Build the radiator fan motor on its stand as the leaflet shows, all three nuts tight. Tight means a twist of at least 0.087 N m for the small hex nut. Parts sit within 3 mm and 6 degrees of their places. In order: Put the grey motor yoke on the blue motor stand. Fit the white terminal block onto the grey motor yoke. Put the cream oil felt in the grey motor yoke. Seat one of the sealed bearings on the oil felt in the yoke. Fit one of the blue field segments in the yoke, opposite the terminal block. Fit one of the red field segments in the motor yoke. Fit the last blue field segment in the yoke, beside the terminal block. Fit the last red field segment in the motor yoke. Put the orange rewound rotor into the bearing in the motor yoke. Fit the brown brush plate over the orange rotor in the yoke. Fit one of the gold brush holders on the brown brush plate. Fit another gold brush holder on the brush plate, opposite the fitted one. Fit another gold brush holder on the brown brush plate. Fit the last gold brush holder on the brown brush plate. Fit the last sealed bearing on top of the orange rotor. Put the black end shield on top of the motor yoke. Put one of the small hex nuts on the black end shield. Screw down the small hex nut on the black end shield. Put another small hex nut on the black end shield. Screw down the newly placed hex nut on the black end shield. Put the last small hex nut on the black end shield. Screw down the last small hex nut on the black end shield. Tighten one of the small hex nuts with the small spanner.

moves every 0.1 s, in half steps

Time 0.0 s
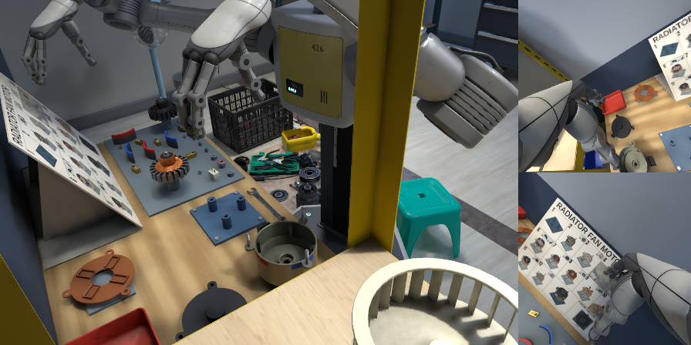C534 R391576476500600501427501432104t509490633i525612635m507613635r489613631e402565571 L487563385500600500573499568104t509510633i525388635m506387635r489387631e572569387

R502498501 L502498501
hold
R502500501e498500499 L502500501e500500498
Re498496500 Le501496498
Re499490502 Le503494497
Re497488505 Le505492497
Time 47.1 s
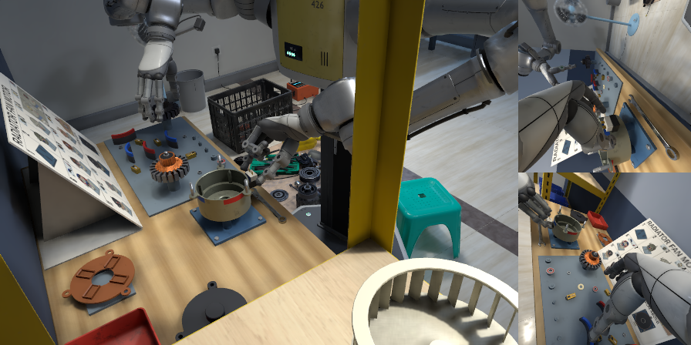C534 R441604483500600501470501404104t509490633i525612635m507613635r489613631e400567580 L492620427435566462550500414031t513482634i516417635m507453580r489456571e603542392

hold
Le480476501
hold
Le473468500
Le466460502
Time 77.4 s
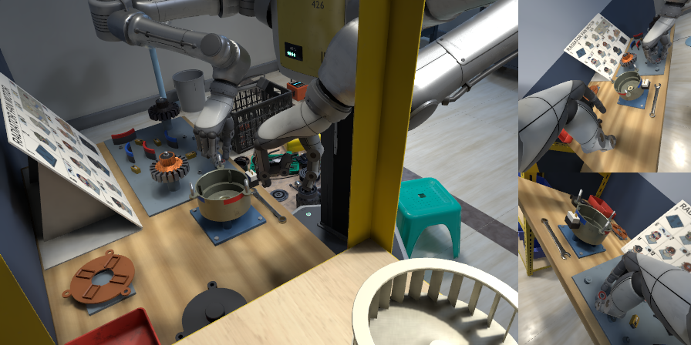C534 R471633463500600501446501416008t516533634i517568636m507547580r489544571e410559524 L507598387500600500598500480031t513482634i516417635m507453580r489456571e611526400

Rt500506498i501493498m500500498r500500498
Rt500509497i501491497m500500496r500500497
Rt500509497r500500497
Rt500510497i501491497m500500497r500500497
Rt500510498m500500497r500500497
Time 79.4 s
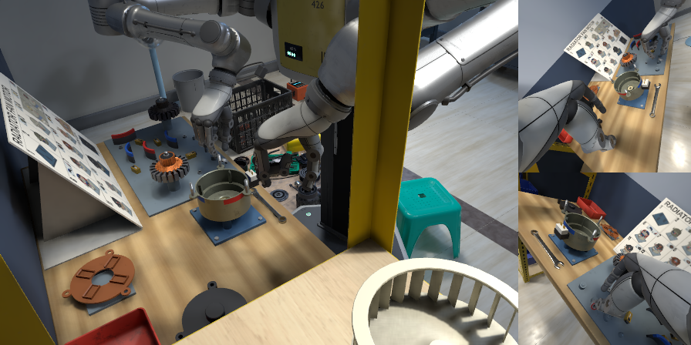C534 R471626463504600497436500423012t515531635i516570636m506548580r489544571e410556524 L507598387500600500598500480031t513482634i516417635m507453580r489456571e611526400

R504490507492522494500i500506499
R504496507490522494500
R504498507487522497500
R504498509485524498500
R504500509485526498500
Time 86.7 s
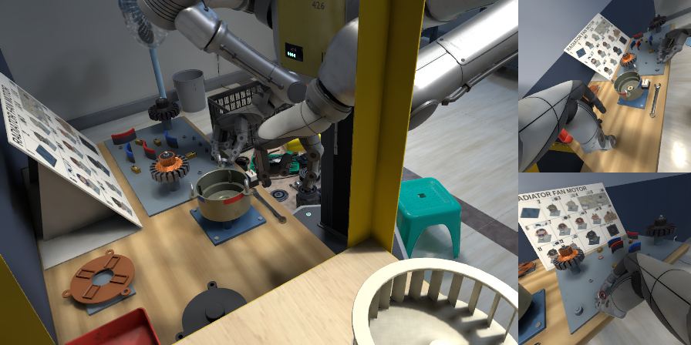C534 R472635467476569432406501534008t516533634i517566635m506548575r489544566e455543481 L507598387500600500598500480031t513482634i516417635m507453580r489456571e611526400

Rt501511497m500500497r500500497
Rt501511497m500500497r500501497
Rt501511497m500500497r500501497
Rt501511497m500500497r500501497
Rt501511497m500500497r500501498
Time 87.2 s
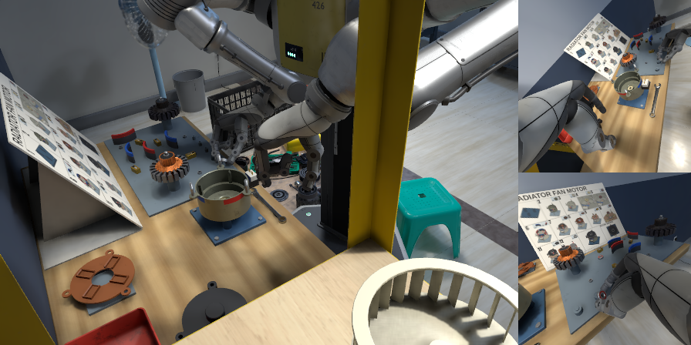C534 R472635467476569432406501534008t516533634i517566635m507548570r489545562e455543481 L507598387500600500598500480031t513482634i516417635m507453580r489456571e611526400

Rt501511497m500500497
R501498504t501511497m500501498r500502499
R501496504t501511497
R501492506t501511497
R501492506t501511497
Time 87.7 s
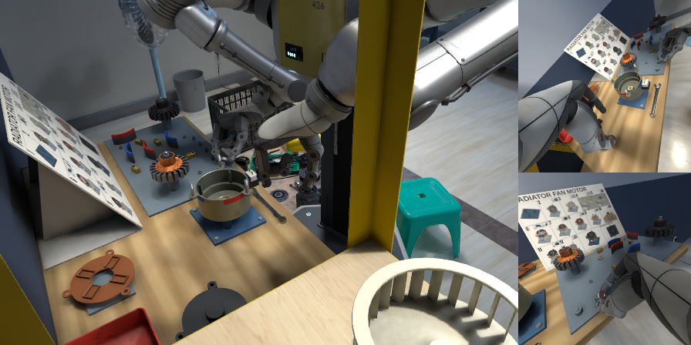C534 R472634468476569432406501534008t516533634i517566635m507549568r489547560e455543481 L507598387500600500598500480031t513482634i516417635m507453580r489456571e611526400

R501492506t500511497
R499492504t500511497
R499492504t500511497
R500492506t500511497
R501492506t500511497
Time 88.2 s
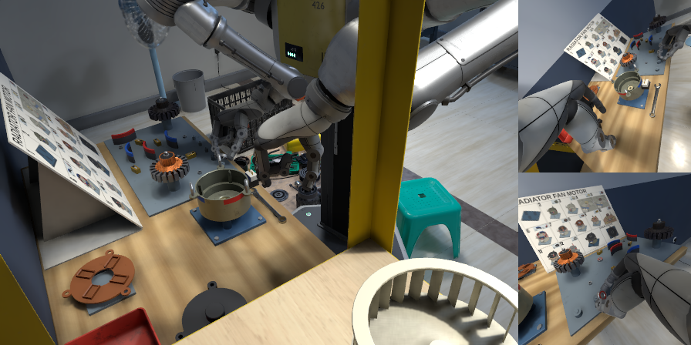C534 R472632469476570432406501534008t516533634i517566635m507549568r489547560e455541482 L507598387500600500598500480031t513482634i516417635m507453580r489456571e611526400

Rt500511497
Rt500511497
Rt500511497
Rt500511497
Rt500511497
Rt500511497
R499494502502498500500t500511497
R498484500506494499500t500511497
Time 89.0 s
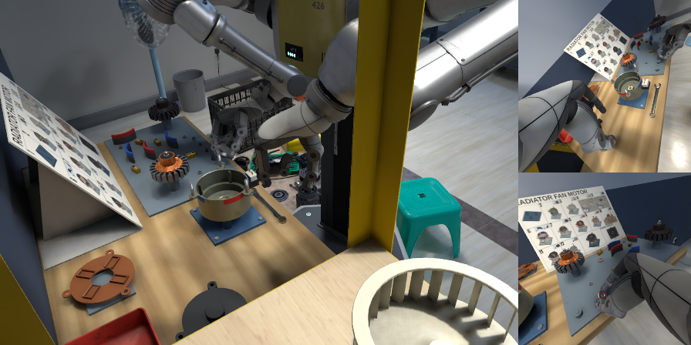C534 R472631468477570433406501533008t516533634i517566635m507549568r489547560e455540482 L507598387500600500598500480031t513482634i516417635m507453580r489456571e611526400

R497474497512490497500t500511497
R499468496513488495500t500511497
R497466495515486494500t500511497
R496468493516484498500t500511497
R497468488516482500500t500511497
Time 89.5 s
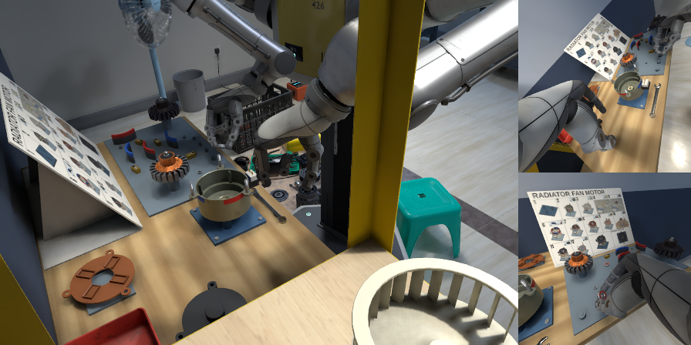C534 R471623466487580441402499521008t516533634i517566635m507549568r489547560e450527489 L507598387500600500598500480031t513482634i516417635m507453580r489456571e611526400

R500468484518480500500t500511497
R500468482518480500500t500511497
R499470478518480500500t500511497
R500470473518478500500t500511497
R501470471520478499500t500511497
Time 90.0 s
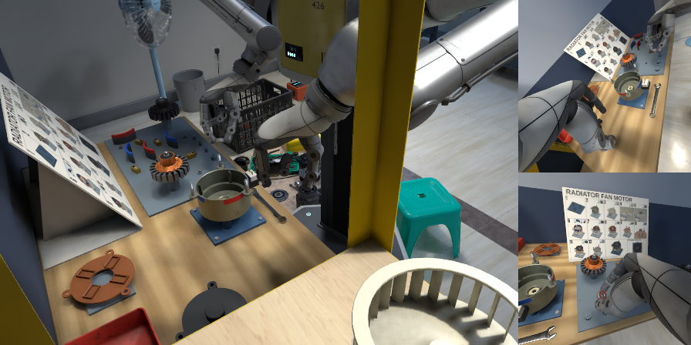C534 R472616460497589455400497501008t516533634i517566635m507549568r489547560e446514499 L507598387500600500598500480031t513482634i516417635m507453580r489456571e611526400

R500472469520478499500t500511497
R500474465520476497500t500511497
R501474463520476499500t500511497
R501476465520476499500t500511497
R503478462518478500500t500511497
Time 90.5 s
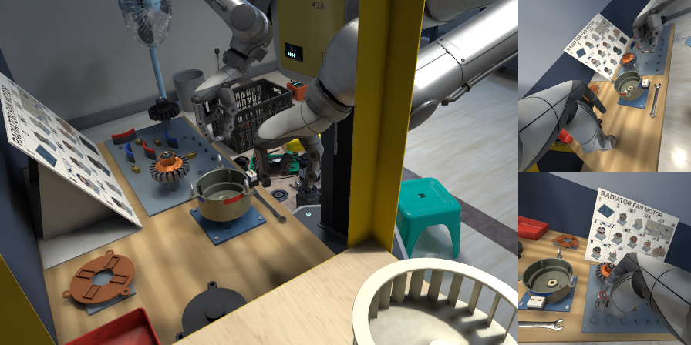C534 R473610450506597475402500479008t516533634i517566635m507549568r489547560e443507506 L507598387500600500598500480031t513482634i516417635m507453580r489456571e611526400

R504480460515480502500t500511497
R506480457514480505500t500511497e514496490
R507482455514480507500t500511497
R507484453514482507500t500511497
R506488451512482505500t500511497
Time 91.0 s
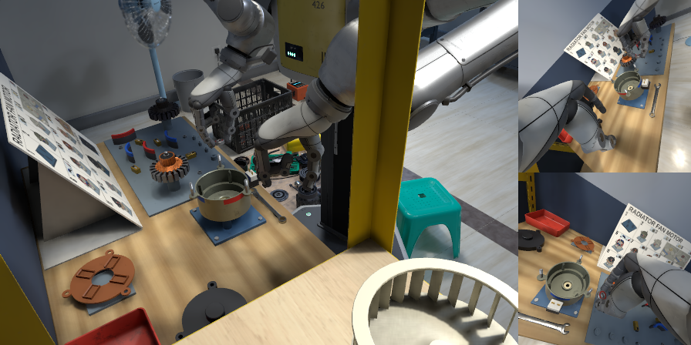C534 R474605437503599490408499462008t516533634i517566635m507549568r489547560e446506504 L508598387500600500598500480031t513482634i516417635m507453580r489456571e611526400

R504490451512482505500t500511497
R504492451512484505500t500511497
R505494453512484505500t500511497
R504496460512484505500t500511497
R501500463509484504500t500511497
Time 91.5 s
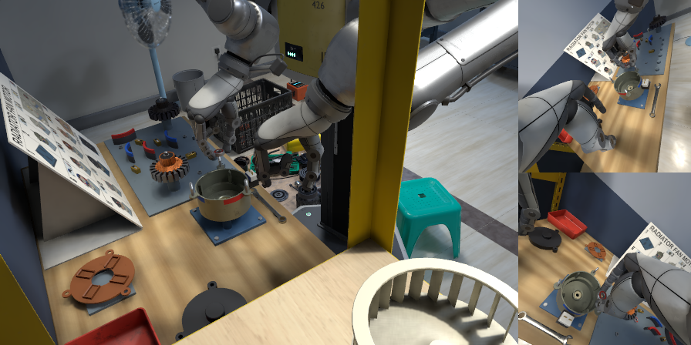C534 R476604424498600503415500447008t516533634i517566635m507549568r489547560e450511497 L507598387500600500598500480031t513482634i516417635m507453580r489456571e611526400

R500510467507486502500t500511497
R501522471505488503500t500511497
R502532477503490503500t500511497
R502534485501492504500t500511497
R500534494500494502500t500511497
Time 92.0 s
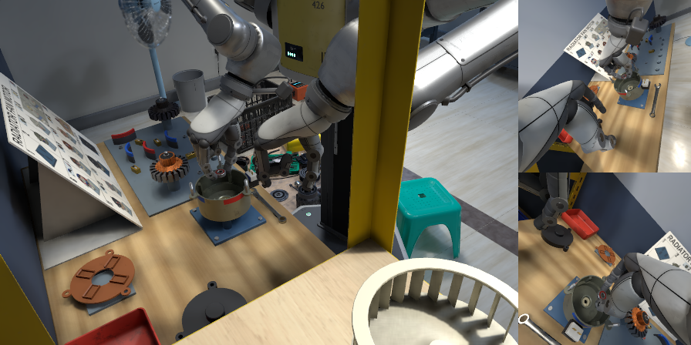C534 R476612417495600508421501439008t516533634i517566635m507549568r489547560e453518491 L507598387500600500598500480031t513482634i516417635m507453580r489456571e611526400

R500530500t500511497
R503530503t500511497
R503530503t500511497
R501528504t500511497
R500522502t500511497
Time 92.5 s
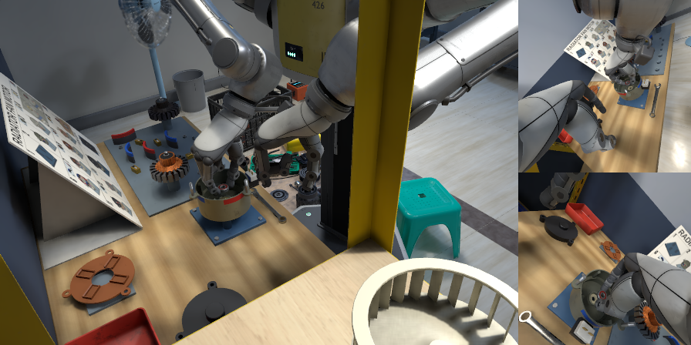C534 R476620417495600508421501439008t516533634i517566635m507549568r489547560e453523489 L507598387500600500598500480031t513482634i516417635m507453580r489456571e611526400

R500512502t500511497
Rt499511497
Rt499511497
Rt499511497
Rt499511497
Rt499511497
R500498502500500502500t499511497
R499500502501500504500t499511497
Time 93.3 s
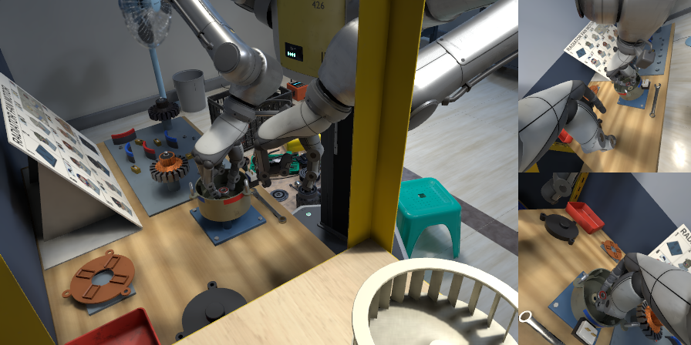C534 R476622417495600508421501439008t516533634i517566635m507549568r489547560e454524488 L507598387500600500598500480031t513482634i516417635m507453580r489456571e611526400

R499504502501500504500t499511497
R499504502501500504500t499511497
R499504502501500506500t499511497
R498504500501500506500t499511497
R500506502503500503500t499511497
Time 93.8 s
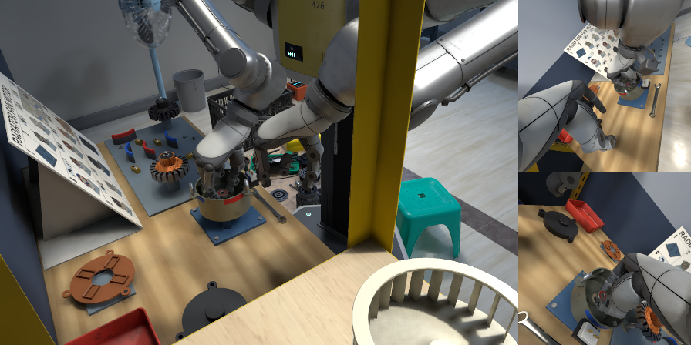C534 R475623416490599510421498439008t516533634i517566635m507549568r489547560e456525486 L507598387500600500598500480031t513482634i516417635m507453580r489456571e611526400

R501506504t499511497
R501504504t499511497
R500504502t499511497
R500504502t499511497
R501504504t499511497
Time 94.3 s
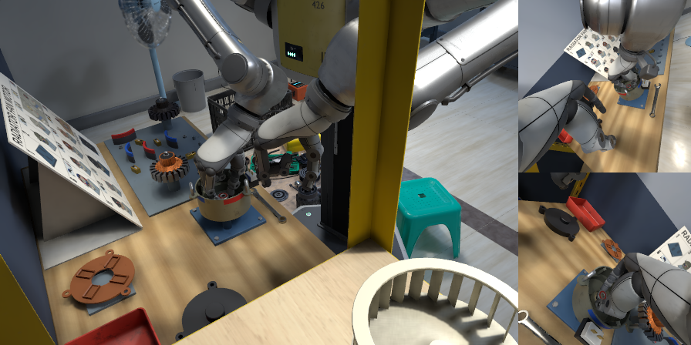C534 R476625416490599511421498439008t516533634i517566635m507549568r489547560e457526485 L507598387500600500598500480031t513482634i516417635m507453580r489456571e611526400

R501504504t499511497
R500498502t499511497
Rt499511497
Rt499511497
Rt499511497
Rt499511497
Rt499511497
Rt499511497
Rt499511497
R501498504t499511497
Rt499511497
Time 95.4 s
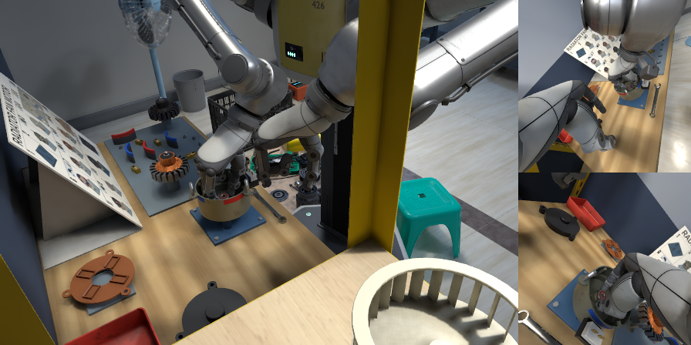C534 R476625417490599511421498439008t516534634i517566635m507549568r489547560e457526485 L507598387500600500598500480031t513482634i516417635m507453580r489456571e611526400

Rt499511497
Rt499511497
Rt499511497
Rt499511497
Rt499511497
Rt499510497
R500500502t500505499i501495499
Rt500499500i500501500
hold
R501498504t500499500
Rt500499500i500501500
Rt500498500
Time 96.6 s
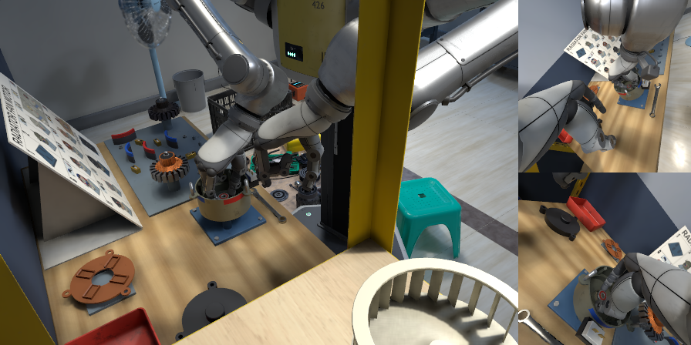C534 R476625417490599511421498439011t515532634i517568635m507549568r489547560e457526485 L507598387500600500598500480031t513482634i516417635m507453580r489456571e611526400

Rt500497500i500503500
hold
Rt500499500m500500502r500499503
Ri499501500m500498507r500499505
Rm500498508r500499506
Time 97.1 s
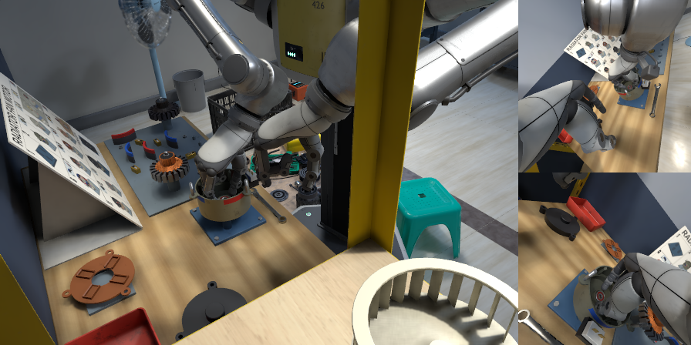C534 R476625417490599511421498439015t515529634i517571635m507548570r489546563e457526485 L507598387500600500598500480031t513482634i516417635m507453580r489456571e611526400

Ri499501500m500500505r500499506
Rm500501504r500499505
Rm500500502r500498504
Rm500500502
Rm500500502
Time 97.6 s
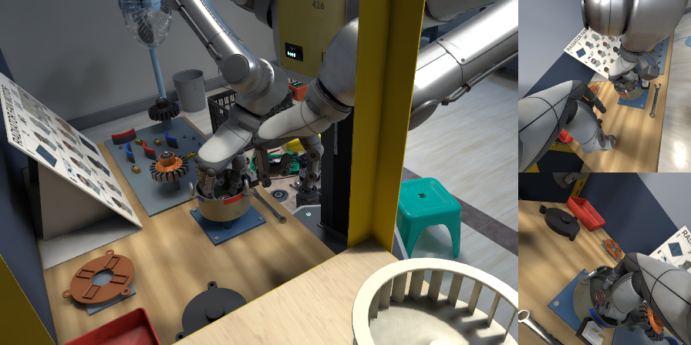C534 R476625417490599511421498439015t515529634i516573635m507547578r489544571e457526485 L507598387500600500598500480031t513482634i516417635m507453580r489456571e611526400

Rm500500502r500500501
Rm500500502
Rm500500502
R501494504495500497500
R500490506489500490500
R498486509488500486500
R496486509488500486500
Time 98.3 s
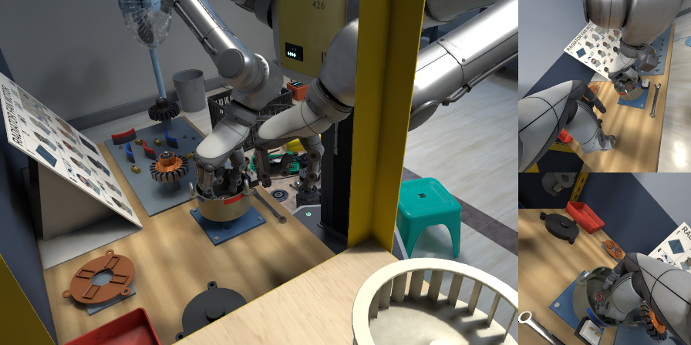C534 R476624417496600505421499439015t515529634i516573635m507547580r489544571e453525488 L507598387500600500598500480031t513482634i516417635m507453580r489456571e611526400

R498490507489500490500
hold
R500496502
hold
hold
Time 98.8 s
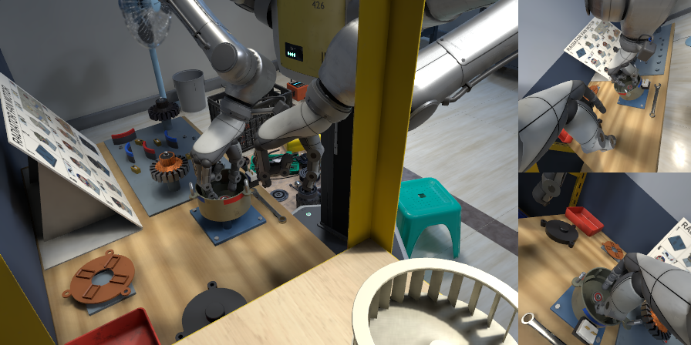C534 R476623417500600500421500439015t515529634i516573635m507547580r489544571e450524490 L508598387500600500598500480031t513482634i516417635m507453580r489456571e611526400

Rt500504500i500496500
Rt501505500i501495500
Ri501495500
Rt501504500i501494500
Rt501504500i500495500
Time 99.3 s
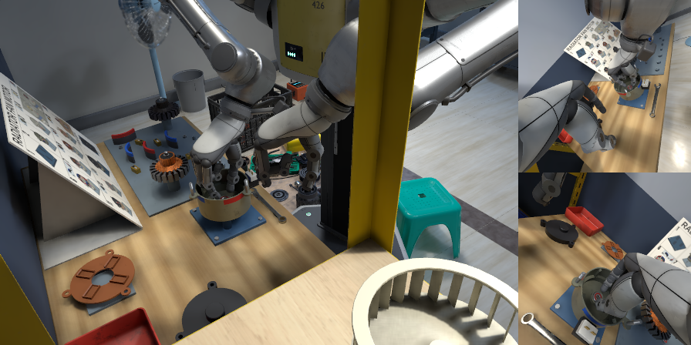C534 R476622417500600500421500439006t516535634i517566636m507547580r489544571e450524490 L507598387500600500598500480031t513482634i516417635m507453580r489456571e611526400

Ri500495500
Rt500504500i500495500
Rt501504500i501495500
Ri501494500
Rt501504500i501494500
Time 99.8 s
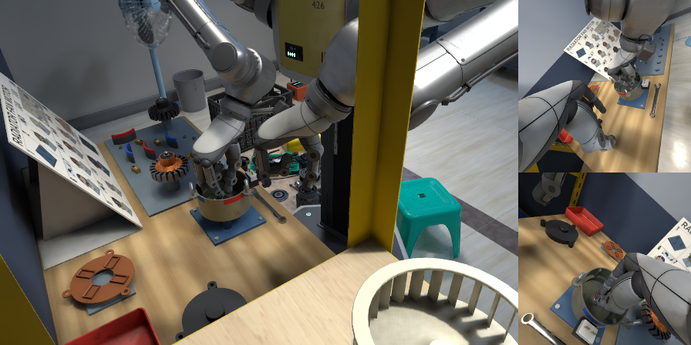C534 R476622417500600500421500439000t517541634i518558636m507547580r489544571e450524490 L507598387500600500598500480031t513482634i516417635m507453580r489456571e611526400

Rt500504500
Rt501504500
Rt501504500
Rt501509497i501491497m500500499r500500499
Rt502519492i503481492m500500497r500500497
Rt503524490i505476489m500500496
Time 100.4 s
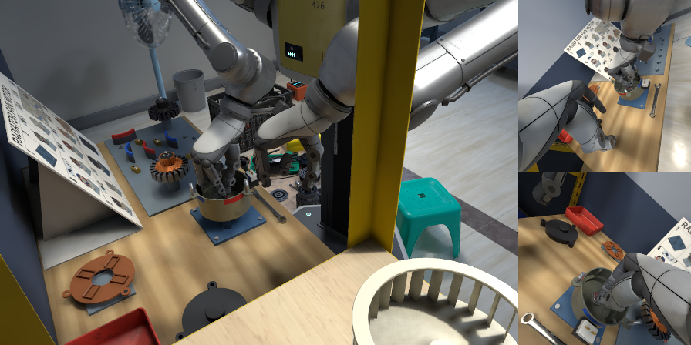C534 R476622417500600500421500439000t517544634i519554635m507547578r489544569e450524490 L507598387500600500598500480031t513482634i516417635m507453580r489456571e611526400

Rt504531485i506470484r500500497
Rt504530486i506470484m500500497r500500497
Rt503530486m500500497r500500497
Rt503529486i506471485m500500497r500500497
Rt503527488i505473487m500500497r500501497
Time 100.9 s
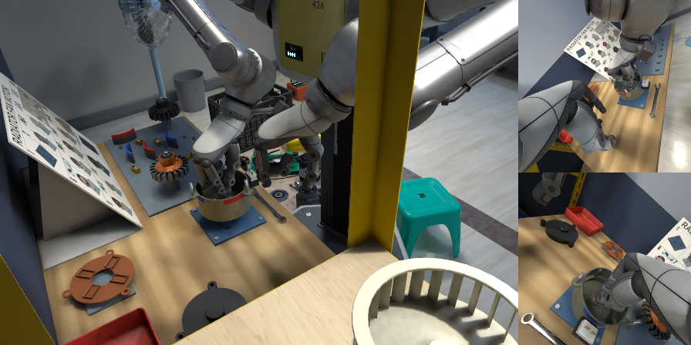C534 R476622417500600500421500439000t517544634i518554635m507547573r489544565e450524490 L507598387500600500598500480031t513482634i516417635m507453580r489456571e611526400

Rt503526488i505474487m500500497r500501497
Rt501514495i502487495m500500497
R500500502t501507498i501495498m500501500r500500501
R500504502t502516494i503486494m500500502
R499508504t504530487i506472486m500500502
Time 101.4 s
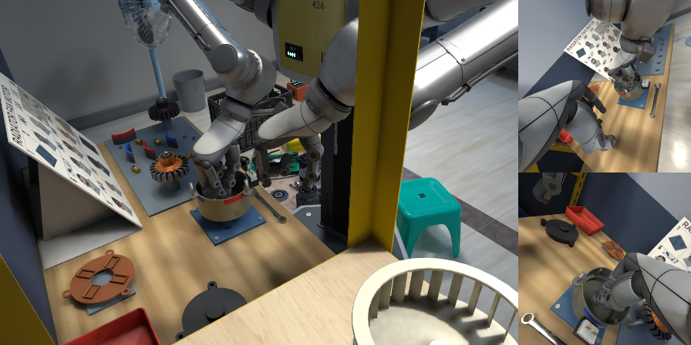C534 R476623417500600500421500439000t517544634i521555636m507548572r489545564e450524490 L507598387500600500598500480031t513482634i516417635m507453580r489456571e611526400

R499508504t504532485i505469483m500500499r500501499
R500508502t504530485m500500497r500501498
R500510502t503530485r500501497
Rt504530485m500501497
Rt504530486r500501498
Rt504530486
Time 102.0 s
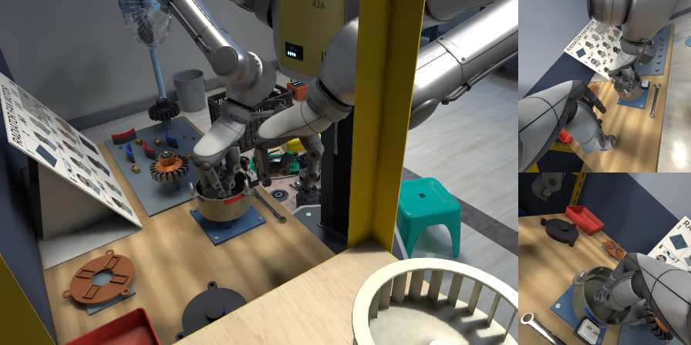C534 R476624417500600500421500439000t518545634i518554635m507549568r489546561e450525490 L507598387500600500598500480031t513482634i516417635m507453580r489456571e611526400

Rt504530486
R501508504t504530485i506470484
Rt504530485
Rt504530485
Rt504530486
Rt504530486
Rt504530486
Rt504530486
Rt504530485
Rt504530485
Rt504530485
Rt504530486
Rt504530486
Rt504530486
R501498504t503527487i505472486
R500478502502500500500t501513494i502487494m500499504r500498504
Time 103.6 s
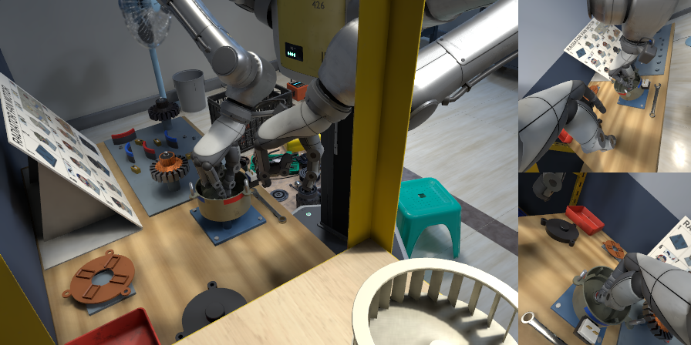C534 R476624417500600501421500439000t518545634i518555635m507549568r489547560e450525490 L507598387500600500598500480031t513482634i516417635m507453580r489456571e611526400

R498458500t499493499i499509500m500500507r500499507
R500446502t498485500i498516500m500499511r500498509
R500446506t498487501m500499508r500498507
R498452507500502500500
R489456515502506500500m500500502
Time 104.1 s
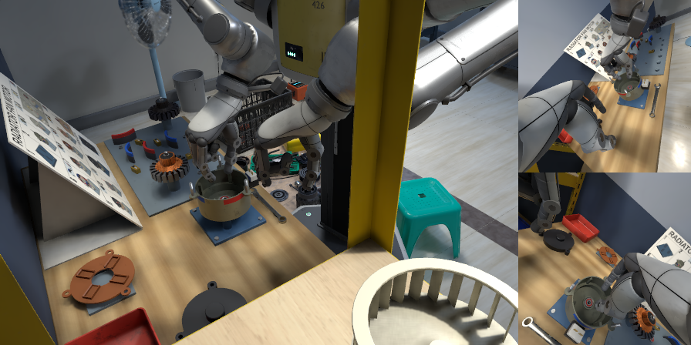C534 R475610418500600501420501440011t515531634i516570635m507547580r489543571e449518494 L507598387500600500598500480031t513482634i516417635m507453580r489456571e611526400

R475454533502508500500t500499500r500500501
R466458546500510500500
R459470551500512500500
R455486552500512500500
R452494553500512500500
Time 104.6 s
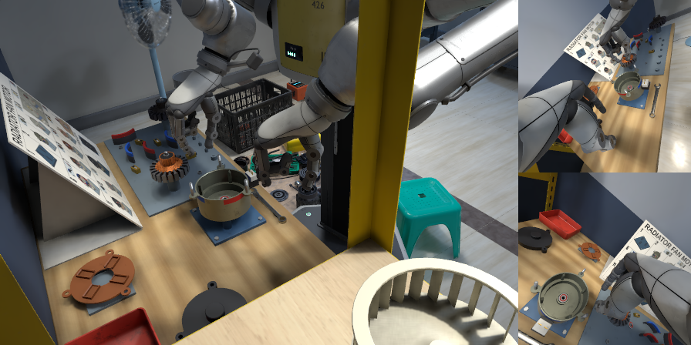C534 R465603430500600500415501448012t515531634i516571635m507547581r489543571e442510504 L507598387500600500598500480031t513482634i516417635m507453580r489456571e611526400

R452498555502514500500
R451500558502514500500e474490537
R449500558502514501500
R449500560500514502500
R448500563500514500500
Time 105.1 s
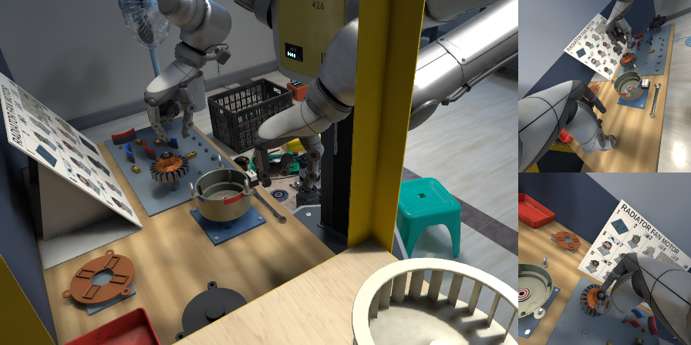C534 R451603445500600500408501460012t515531634i516571635m507547581r489543571e434507516 L507598387500600500598500480031t513482634i516417635m507453580r489456571e611526400

R446502563502514500500
R443502562502514501500
R445502559500514502500
R448502556500512500500e474498546
R444506557502514500500e475502548
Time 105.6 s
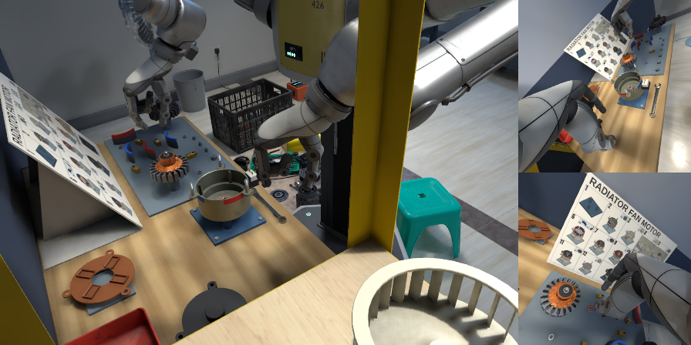C534 R435604461501600501404501472012t515531634i516571635m507547581r489543571e425506531 L507598387500600500598500480031t513482634i516417635m507453580r489456571e611526400

R440510558502514500500e473508548
R440516558500514500500e473512550
R442516556500514502500
R445520553500512502500
R448522548500512500500
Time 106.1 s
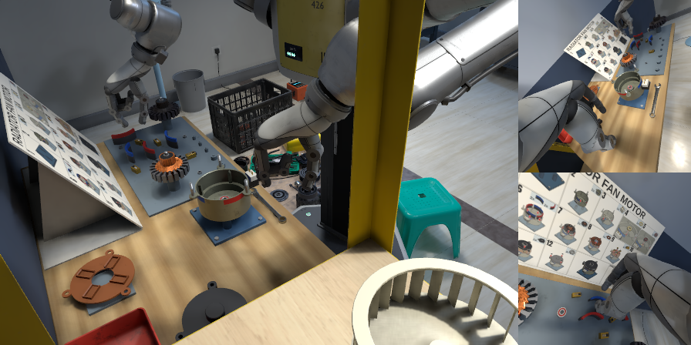C534 R419609475501600501401501484012t515531634i516571635m507547581r489543571e418509545 L507598387500600500598500480031t513482634i516417635m507453580r489456571e611526400

R451524543500512500500
R456524538500512502500
R467524531500512502500
R475526525500510500500
R483530521500506500500
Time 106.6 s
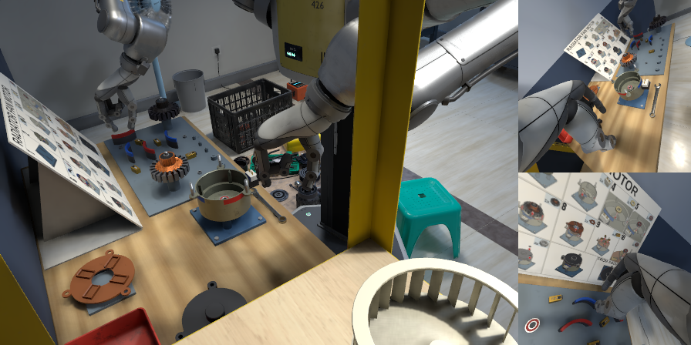C534 R409616484501600501400501494012t515531634i516571635m507547581r489543571e413514552 L507598387500600500598500480031t513482634i516417635m507453580r489456571e611526400

R486536518e493516489
R489538513500502500500e492518484
R494532508e492520485
R499518504e496514491
Re499506496
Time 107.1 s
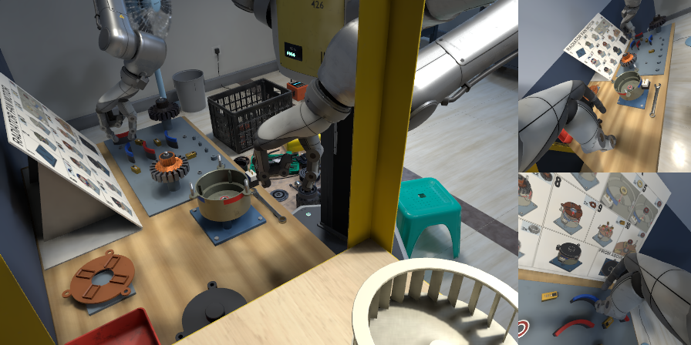C534 R407624485501600501400501495012t515531634i516571635m507547581r489543571e411518550 L507598387500600500598500480031t513482634i516417635m507453580r489456571e611526400

hold
hold
hold
R499508502
R499518504
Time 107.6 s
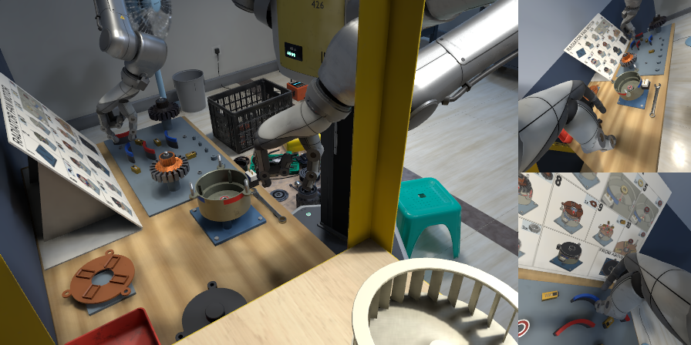C534 R407625486501600501400501495012t515531634i516571635m507547581r489543571e411518550 L507598387500600500598500480031t513482634i516417635m507453580r489456571e611526400

R501522504
R500520502500500502500
R500520502
R500518502
R500510502
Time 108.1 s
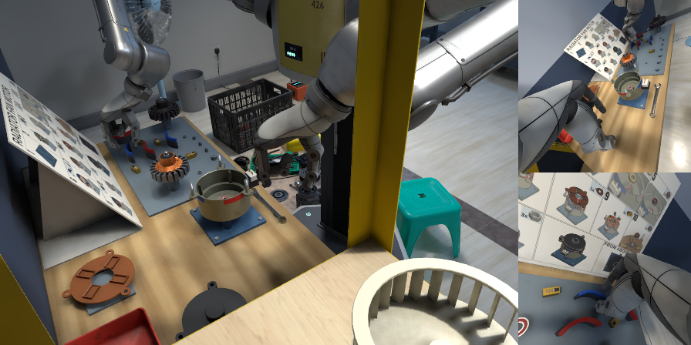C534 R407631486500600502400500495012t515531634i516571635m507547581r489543571e410522547 L507598387500600500598500480031t513482634i516417635m507453580r489456571e611526400

hold
hold
R500500502498500499500t500502500i500498500
Rt501505500i501495500
Rt501505500
Rt501505500i501495500
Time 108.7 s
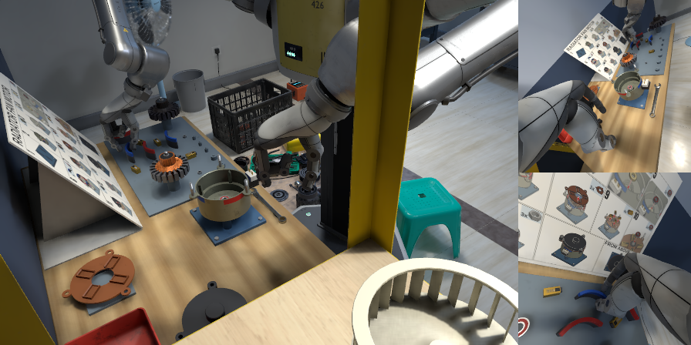C534 R407631485501600501400501495006t516535634i517567636m507547581r489543571e410523547 L507598387500600500598500480031t513482634i516417635m507453580r489456571e611526400

Rt501504500i500495500
Rt501504500i500495500
Rt501504500i500495500
Rt501504500i501495500
Rt501504500i501495500
